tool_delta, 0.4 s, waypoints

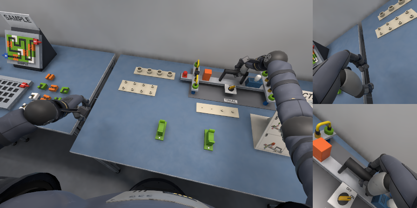R 425 581 559, -10 99 1, 1 -1 100, 0, tips 18 41 122, 19 58 125, 5 50 123, -13 50 120, -28 58 109. L -308 553 312, 0 100 1, 1 1 -100, 38, tips 15 -20 124, 24 -74 126, 6 -73 125, -10 -40 66, -21 -39 59. Base. Head 6 57. Camera 690, 0 84 54, 100 0 0

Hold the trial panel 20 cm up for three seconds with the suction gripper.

R501499498499499500500t502529484i501479491m500495497r500498499l500499500 L498502499500500500500t500500500m500501500r500500500l500500500 B500500500 E500500
